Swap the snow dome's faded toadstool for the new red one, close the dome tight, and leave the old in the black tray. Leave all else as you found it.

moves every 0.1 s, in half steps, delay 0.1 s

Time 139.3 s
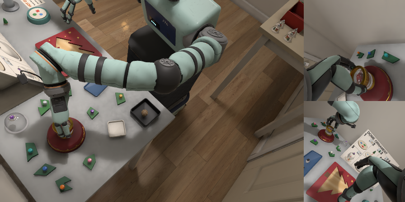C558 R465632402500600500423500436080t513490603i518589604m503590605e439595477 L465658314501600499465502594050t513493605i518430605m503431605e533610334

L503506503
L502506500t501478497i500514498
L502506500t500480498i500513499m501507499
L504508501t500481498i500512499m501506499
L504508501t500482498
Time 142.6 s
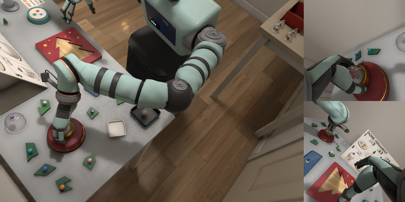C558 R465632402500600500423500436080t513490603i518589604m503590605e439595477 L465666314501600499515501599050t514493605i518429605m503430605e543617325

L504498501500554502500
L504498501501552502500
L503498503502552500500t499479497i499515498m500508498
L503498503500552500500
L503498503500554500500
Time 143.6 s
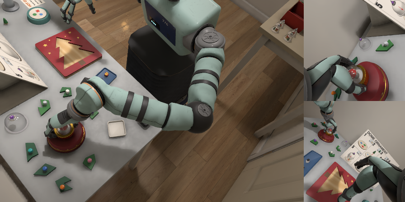C558 R465632402500600500423500436080t513490603i518589604m503590605e439595477 L466666314500600499592501540050t513492605i518428605m503429605e561627315

L504498501500552502500
L504498501502552500500
L504498501500554500500
L504498501500552500500t500480497i500517498m501510498
L504498501500552500500t501479497m501511498
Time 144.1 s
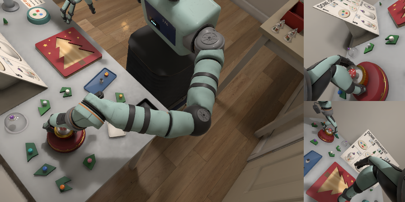C558 R465632402500600500423500436080t513490603i518589604m503590605e439595477 L466666314499600499600501490050t512492605i518428605m503429605e561632315

L504498501500552500500t501478497i499518498
L504498501500552500500
L504498501500552500500t501479497i499517498
L504498501500550500500
L504498501500530500500
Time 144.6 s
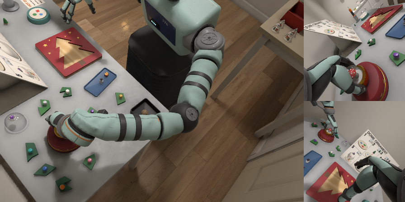C558 R465632402500600500423500436080t513490603i518589604m503590605e440595477 L467666314499600500580501440050t511492605i518429605m503429605e551635319

L504498501500510500500
hold
hold
L504496501t503479497
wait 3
Lt502487499i499510499m500506499
Lt500498500i500502500m500501500
Lt500501500i500499500m500499500
Lt500501500i500499500m500499500
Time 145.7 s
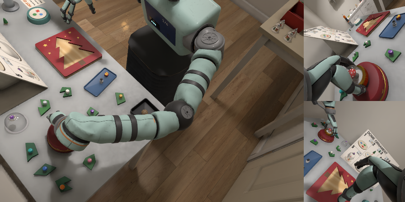C558 R465632402500600500423500436080t513490603i518589604m503590605e440595477 L467666313499600500577501436053t511493605i518427605m503428605e550635319

Lt500502500i500498500m500498500
Lt500503500i500498500m500498500
L501498502t501507500i500493500m500493500
Li500495500
Lm501496500
hold
L501496502500488500500
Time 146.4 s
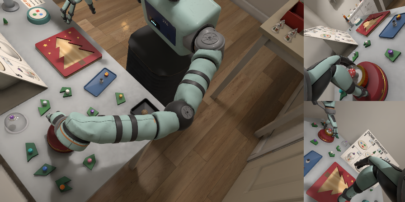C558 R465632402500600500423500436080t513490603i518589604m503590605e439595477 L467666313499600500577501437068t512501605i518420605m503420605e550635319

L501496502500458500500
L504496501500434500500
L504496501500426500500
L501496502500426500500
L501496502500426502500
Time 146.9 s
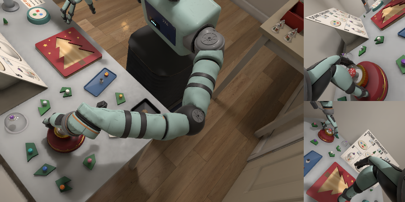C558 R466632402500600500423500436080t513490603i518589604m503590605e440595477 L467666314499600500597500476068t512501605i518420605m504420605e559634316

L501496502500426502500
L501496502502426500500
L501496502502424500500
L501496502500424500500
L501496502498424500500
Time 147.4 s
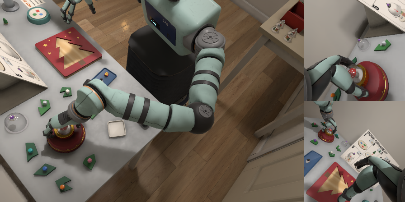C558 R466632402500600500423500436080t513490603i518589604m503590605e439595477 L466666314499600500589501546068t512501605i518420605m504420605e561627315

L501496502498426500500
L501496504500426500500
L499496504500424500500
L500496502500424498500
L501496502500424498500
